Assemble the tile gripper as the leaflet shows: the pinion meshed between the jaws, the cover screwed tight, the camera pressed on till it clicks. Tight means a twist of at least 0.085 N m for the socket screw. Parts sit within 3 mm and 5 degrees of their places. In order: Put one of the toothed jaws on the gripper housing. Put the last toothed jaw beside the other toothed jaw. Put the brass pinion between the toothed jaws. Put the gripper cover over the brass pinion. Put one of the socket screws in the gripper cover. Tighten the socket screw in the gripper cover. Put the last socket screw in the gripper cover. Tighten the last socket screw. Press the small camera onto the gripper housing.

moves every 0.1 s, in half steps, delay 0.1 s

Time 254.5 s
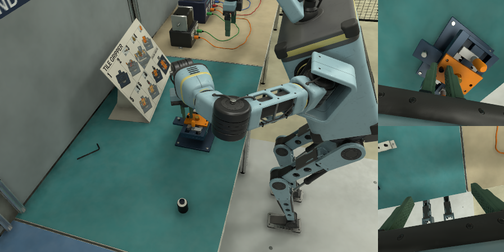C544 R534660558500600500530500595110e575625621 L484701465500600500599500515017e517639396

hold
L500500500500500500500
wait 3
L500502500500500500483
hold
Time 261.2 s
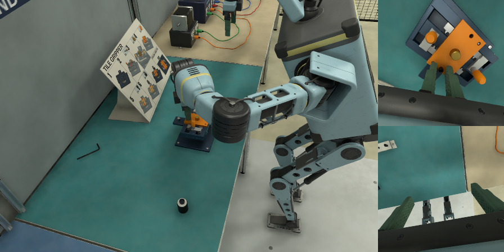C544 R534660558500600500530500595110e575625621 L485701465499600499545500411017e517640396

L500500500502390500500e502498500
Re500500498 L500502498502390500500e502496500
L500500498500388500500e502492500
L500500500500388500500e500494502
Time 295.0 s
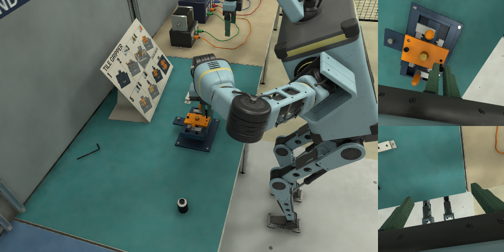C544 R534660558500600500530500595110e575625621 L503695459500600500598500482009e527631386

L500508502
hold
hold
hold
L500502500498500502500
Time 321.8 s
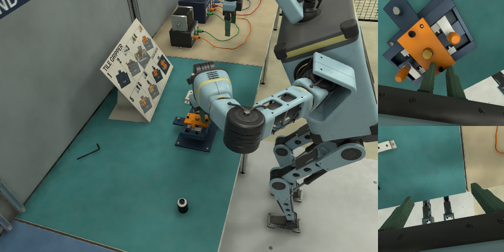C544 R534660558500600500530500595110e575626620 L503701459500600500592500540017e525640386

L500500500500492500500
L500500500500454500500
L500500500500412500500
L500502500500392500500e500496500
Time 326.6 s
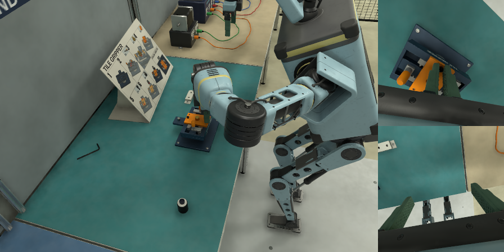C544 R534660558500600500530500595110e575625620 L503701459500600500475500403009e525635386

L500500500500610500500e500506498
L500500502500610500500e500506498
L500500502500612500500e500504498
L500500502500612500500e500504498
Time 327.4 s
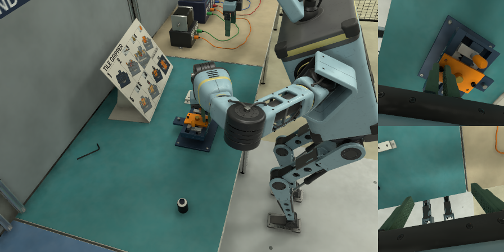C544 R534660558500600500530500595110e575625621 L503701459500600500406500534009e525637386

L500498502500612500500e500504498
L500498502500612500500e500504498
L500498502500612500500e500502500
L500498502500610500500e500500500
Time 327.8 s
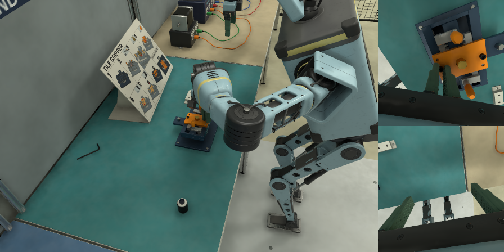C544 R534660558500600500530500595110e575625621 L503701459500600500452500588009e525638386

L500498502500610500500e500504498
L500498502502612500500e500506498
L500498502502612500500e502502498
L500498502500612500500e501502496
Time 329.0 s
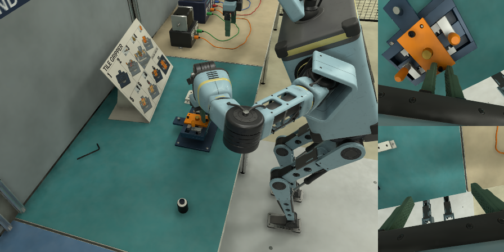C544 R534660558500600500530500595110e575625621 L503701460500600500591500541017e524640386

L500500498502454500500
L502500498500412500500e502496500
L500500500500392500500e500494502
L500500502500388500500e500494502
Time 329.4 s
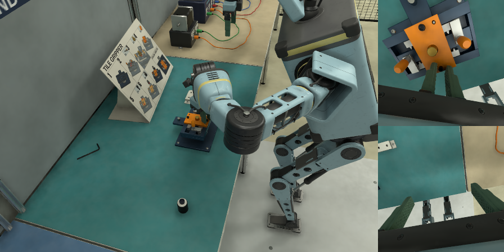C544 R534660558500600500530500595110e575625621 L503701459500600501557500582017e525639385

L500500500500388500500e500494502
L502500500500388500500e500496502
L500498500500388500500e500496500
L500502500500390498500e498498502
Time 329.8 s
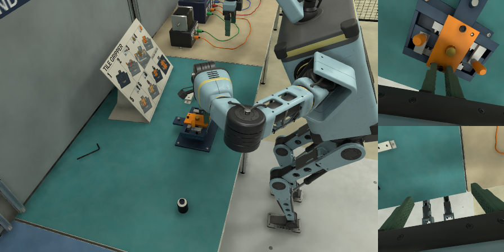C544 R534660558500600500530500595110e575625621 L503701459500600500477500597017e525639386

L498500500500390500500e500494502
L500502500500388500500e500498500
L500498500500388500500e500494502
L500500500500388500500e500494502
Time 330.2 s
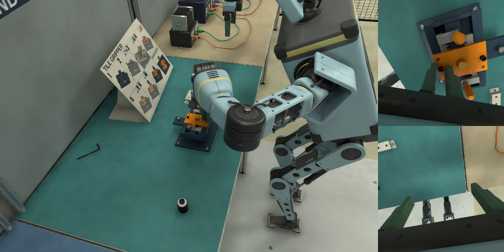C544 R534659558500600500530500595110e575625621 L503701459499600500418499557017e525637386

L500502500500388500500e500498500
L498496500500390500500e500494500
L500500500502390500500e502494500
L500504500500388500500e500496500
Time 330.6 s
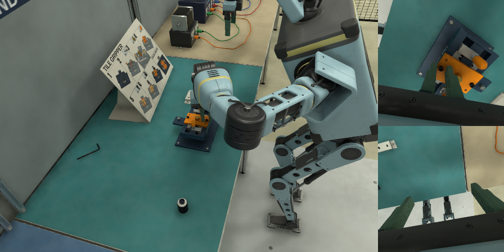C544 R534660558500600500530500595110e575625621 L503701459499600500405500468017e525636386

L500500500500388500500e500496502
L500498500500388500500e500494502
L502502500502388500500e502496500
L500498500502388500500e502494500
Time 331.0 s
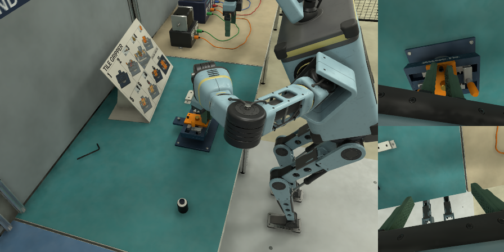C544 R534660558500600500530500595110e575625621 L503701460499600500461500408017e525635386

L500500500500390498500e498496502
L500500500500390498500e498496502
L500500500500388500500e500494502
L500500500500388500500e502494500
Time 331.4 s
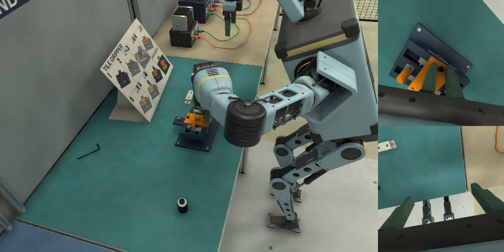C544 R534660558500600500530500595110e575625621 L503701460500600500532500405017e525634387

L500500500500388500500e500496502
L500500500500388500500e500498500
L500500500500390500500e500494502
L500500500500398500500e502492500
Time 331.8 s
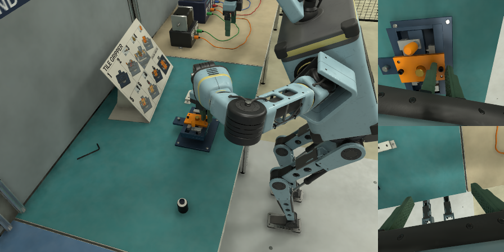C544 R534660558500600500530500595110e575625621 L503701459500600500595500470017e525633387

L500500500500436500500
L500500500500476500500
hold
hold
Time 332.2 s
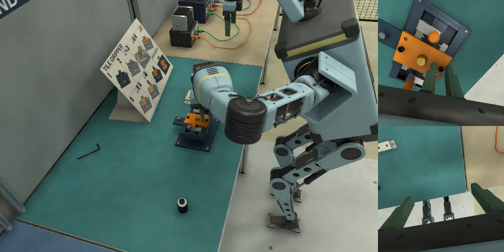C544 R534660558500600500530500595110e575625621 L503701459500600500600500499017e525633387

L500500500500502500483
hold
hold
hold
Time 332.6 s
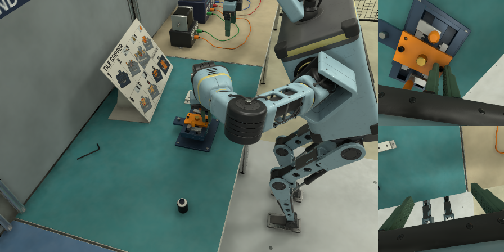C544 R534660558500600500530500595110e575625621 L502701459500600500600500498009e525633387

L500500500500506500500
L500500500500546500500
L500500502500588500500
L500500500500606502500e500502500
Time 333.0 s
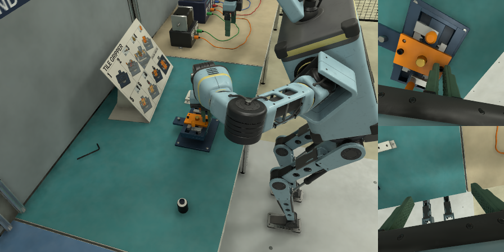C544 R534660558500600500530500595110e575625621 L503701459500600500594500466009e525634387

L500500500500610500500e502500498
L500500500500612500500e500504500
L500500500500612500500e500506498
L500498500500612500500e500504498
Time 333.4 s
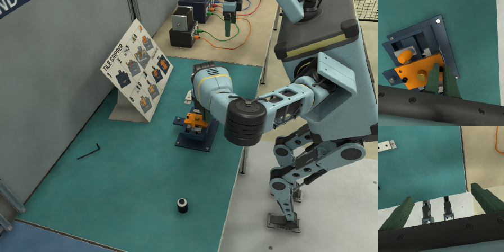C544 R534660558500600500530500595110e575625621 L503701459500600500538500407009e525634386

L500498500500612500500e500506498
L500498500500610500500e500506500
L500498502500610500500e500504498
L500498502500612500500e498504500
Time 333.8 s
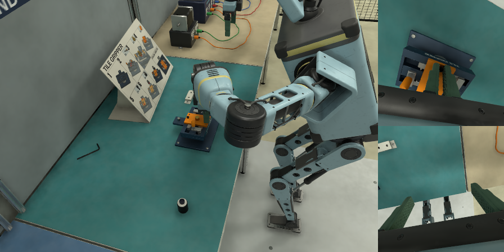C544 R534660558500600500530500595110e575625621 L503701459500600500467500406009e525636386

L500498502500612500500e500502498
L500500502500612500500e500502500
L500500500500610500500
L500498500500610500500
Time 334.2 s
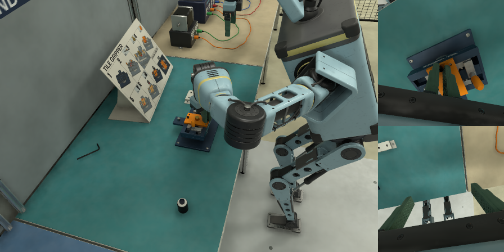C544 R534660558500600500530500595110e575626621 L503701459500600500408500462009e525637386

L500498500500612500500e500504498
L500498502500612500500
L500500502500612502500
L500500500500612502500e502502498
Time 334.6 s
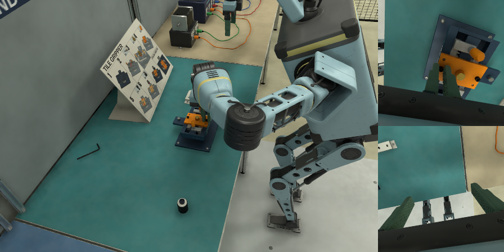C544 R534660558500600500530500595110e575625621 L503701459500600500414500552009e525638386

L500500498500612500500e502496500
L500500500500612500500
L500500500500612500500
L500500500500612500500e498502502
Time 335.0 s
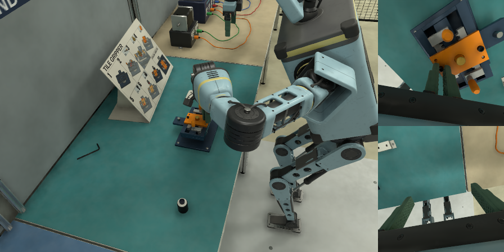C544 R534660558500600500530500595110e575625621 L503701459500600500481500598010e525639386

L500500500500612500500e498500502
L500498500500612500500e500500500
L500498500500612500500e500504498
L500500500500612500500e500506498
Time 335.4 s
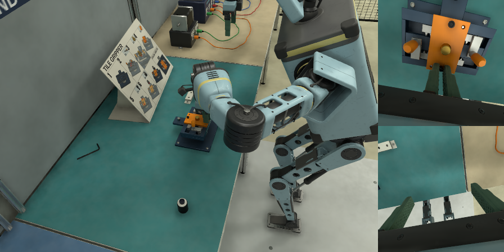C544 R534660558500600500530500595110e575625621 L503701459500600500552500586010e524639386

L500500502500604502500e500502500
L500500500500564500500
L500500500500524500515
L500500500500504500508
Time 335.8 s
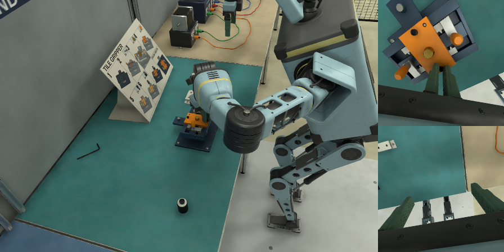C544 R534660558500600500530500595110e575626620 L502701459500600500591500542009e524640386

hold
hold
L500500500500492500500
L500500500500456500500
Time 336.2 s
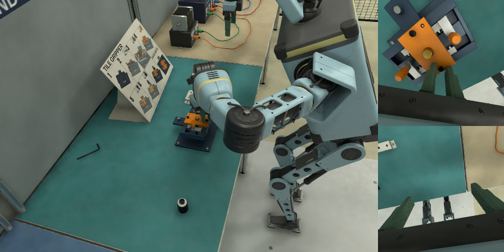C544 R534660558500600500530500595110e575626620 L502701459500600500591500542017e524640386

L500500500502414500500
L500500500502396500500e502496500
L500500500500392500500e500490502
L500500500500392500500e500492502
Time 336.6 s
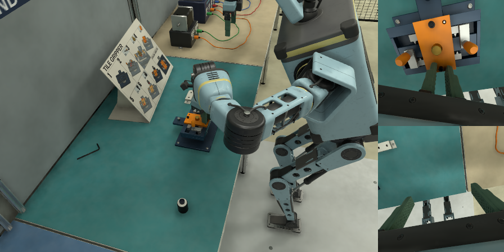C544 R534660558500600500530500595110e575625620 L503701459500600501550500587017e525639386

L500500500500392500500e500496500
L500500500500392498500e500498500
L500500500500392500500e500494502
L502502500500392500500e500500500
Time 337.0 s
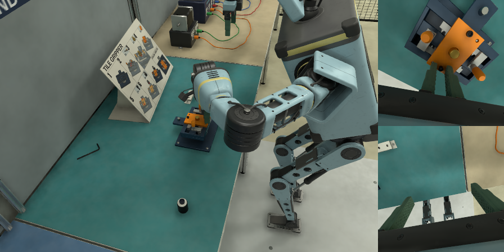C544 R534660558500600500530500595110e575626621 L503701459500600500462500592017e525638386

L500500500500392500500e500498500
L500502500500392500500e500496500
L500502502500392500500e500492502
L500498502500392500500
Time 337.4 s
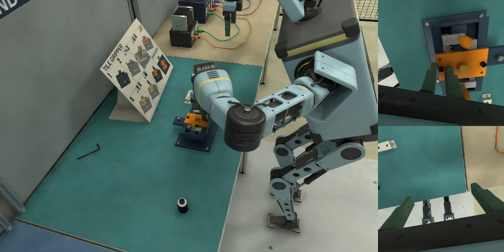C544 R534660558500600500530500595110e575625621 L503701459499600500407499536017e525637386

L500498500500392500500
L498498498500392500500
L500502498502392500500e502494500
L500502500502392500500e502490502
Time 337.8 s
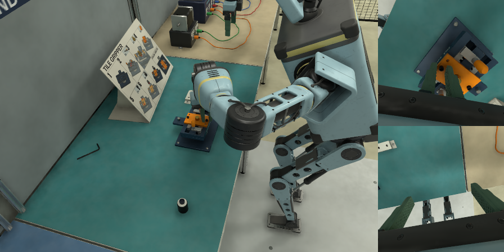C544 R534660558500600500530500595110e575625621 L503701459500600500410500457017e525637386

L500500500500392500500e500492502
L500500500500392498500e498498502
L498498500500392500500e498496502
L500502500500392500500e500496500
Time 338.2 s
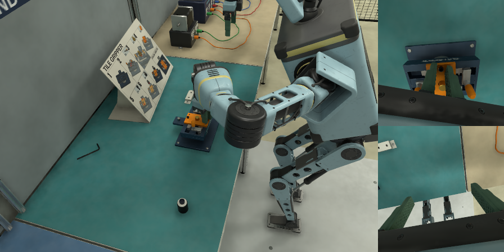C544 R534660558500600500530500595110e575625621 L503701459500600500469500405017e525635386

L500500500500392500500e500494502
L500500500500392500500e502496498
L500500500500392500500e502494500
L500500500500392500500e502494500
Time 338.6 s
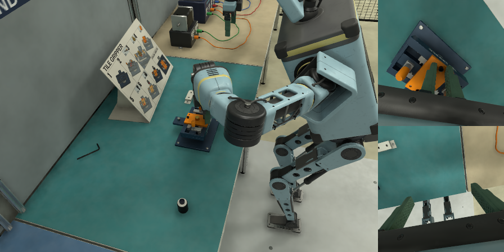C544 R534660558500600500530500595110e575625621 L502701459500600500539500408017e525634387

L502500500500392500500e502496500
L500498500500392500500e502494498
L500500500500400500500e500494500
L500500500500438500500
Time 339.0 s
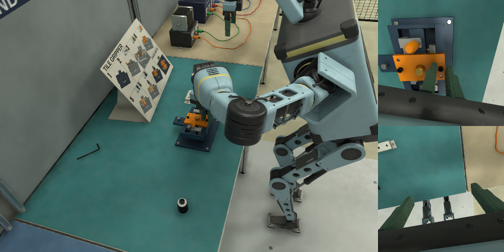C544 R534660558500600500530500595110e575625621 L502701459500600500593500464017e525633387

L500502500500478500500
hold
hold
L500498502
L502498502500500500483
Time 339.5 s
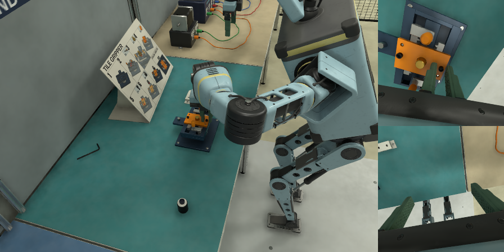C544 R534660558500600500530500595110e575625621 L502701459500600500598500482017e525633387

hold
hold
hold
L500500500500508500500
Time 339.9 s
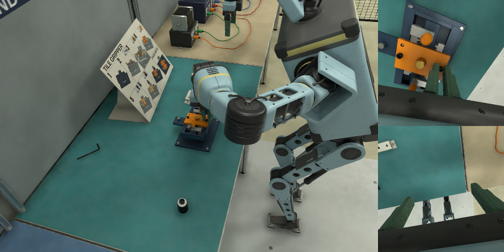C544 R534660558500600500530500595110e575625621 L503701459500600500598500482009e525633387

L500498500500544500500
L500500500500584500500
L500500500500604500500e501504496
L500500500500608500500e502500498
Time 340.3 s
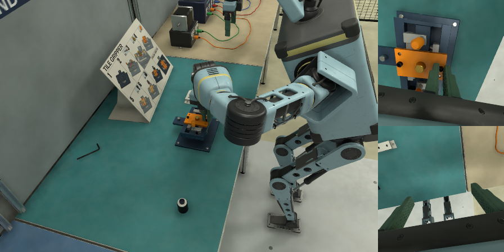C544 R534660558500600500530500595110e575625621 L503701460500600500576500435008e525634387

L500500500500608500500e502502498
L500500500500608500500e500504498
L500500500500608500500e500506498
L498500502500608500500e498504500
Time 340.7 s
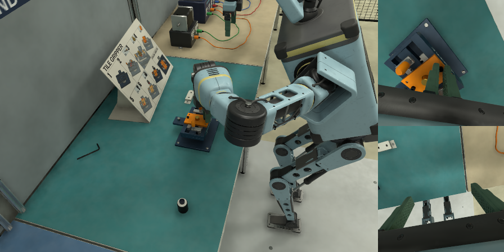C544 R534659558500600500530500595110e575625621 L503701459500600500516500401009e525635386

L498500502500608500500e498506500
L498500502500606502500e500504498
L500500502502608502500e502504498
L500500502500608500500e500506498
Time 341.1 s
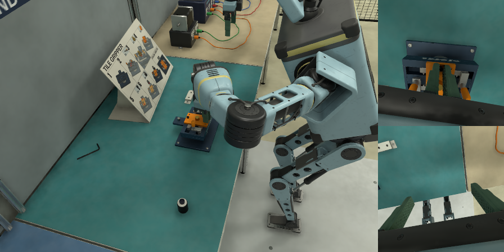C544 R534660558500600500530500595110e575625621 L503701459499600500440500420009e525636386

L500500502500608500500e498506502
L500500502500608500500e500504500
L502500500500608500500e500504500
L500500500500608500500e500504498
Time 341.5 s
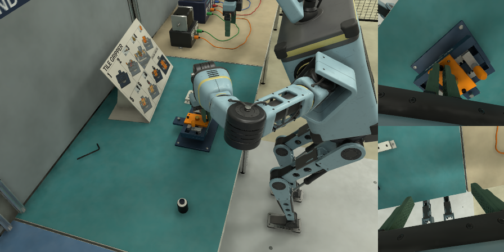C544 R534660558500600500530500595110e575625621 L503701460500600501401500488009e525637386

L500500500500608500500e498502502
L500500500498608502500e498504500
L500500500500608502500e500504500
L500500502500608500500e500502498
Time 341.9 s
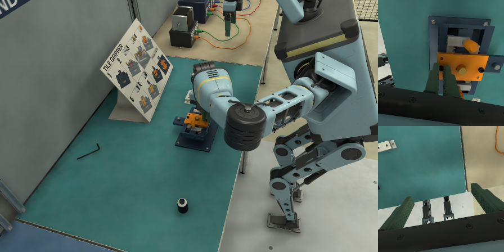C544 R534660558500600500530500595110e575625621 L503701459500600500423500564009e525638386

L500500500500606500500e500506498
L500500500500608502500e500504500
L500500500500608502500e500504500
L500500500500608500500e500502500
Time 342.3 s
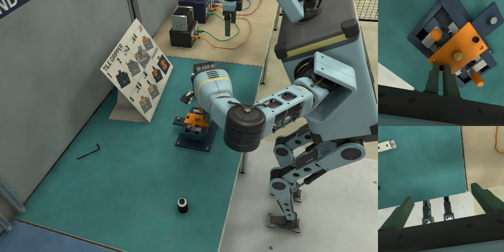C544 R534660558500600500530500595110e575625621 L503701459500600500492500600009e525639386

L498500500500608500500e500504498
L498500500500606500500e500506498
L500500502500608500500e500504498
L500500502500600500500e500504498
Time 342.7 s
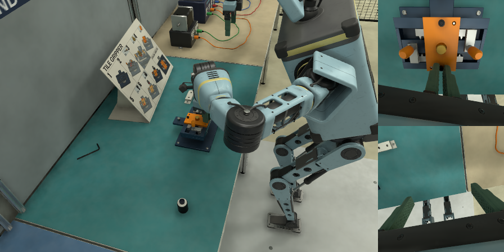C544 R534660558500600500530500595110e575625621 L503701459500600500566500575009e524639386

L500500502502564500500
L502500502502524500515
L502500500500504500508
hold
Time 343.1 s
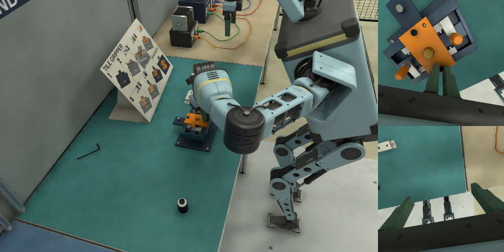C544 R534660558500600500530500595110e575625621 L503701459500600500590500544017e525640385

hold
hold
hold
L499482496500496500500
L501468485500492500500
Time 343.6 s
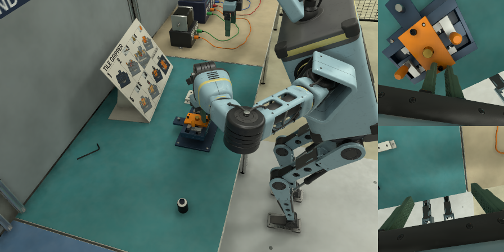C544 R534660558500600500530500595110e575625621 L503698459500600500589500546017e525639385

L505480456498480502500
L508500425499464504500
L508510398499452504500
L507510386499446504540
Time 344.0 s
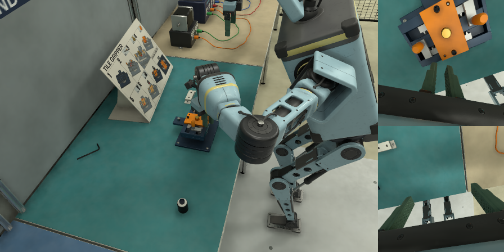C544 R534660558500600500530500595110e575625621 L504698441497600499572502569017e536643374

L504510382499442504500
L498510380499442506500
L486512380501442506500
L473514381501440506500e574536471
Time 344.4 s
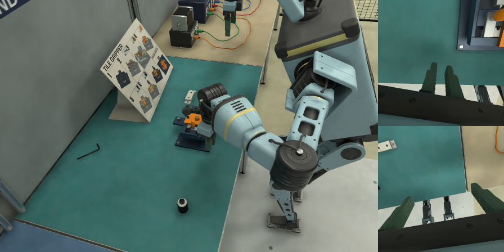C544 R534660558500600500530500595110e575625621 L502700415494600499536504593019e557652361

L458514386501440506500e550528485
L445512393501440506500e529516492
L437512401502442508500e510504498
L432514407502444508500e497500503
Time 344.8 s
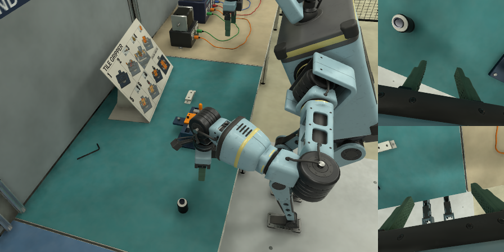C544 R534660558500600500530500595110e575626621 L491704392490599497491502600057e565656359

L436512416502450508500
L445508428501460506500
L458506450501470504500
L471504470499480504500
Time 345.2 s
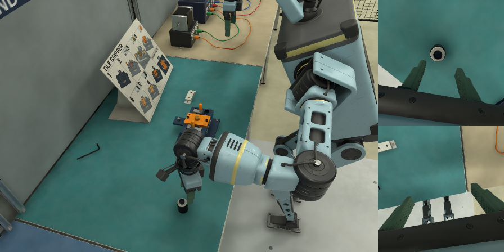C544 R534660558500600500530500595110e575625621 L481705378488599495464500593057e562655360

L482502485499492504500
hold
L500498500500500500500
L500498502
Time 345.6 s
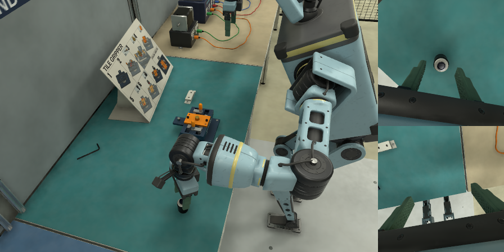C544 R534660558500600500530500595110e575625621 L479705377487599495462500592057e561655360

hold
hold
hold
L498518500
L498534498
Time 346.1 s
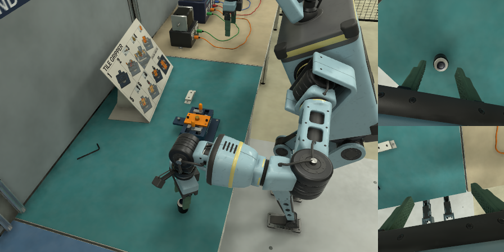C544 R534660558500600500530500595110e575625621 L479708377487599495462500592057e561655360

L496546499
L494548499
L496540499
L498528500
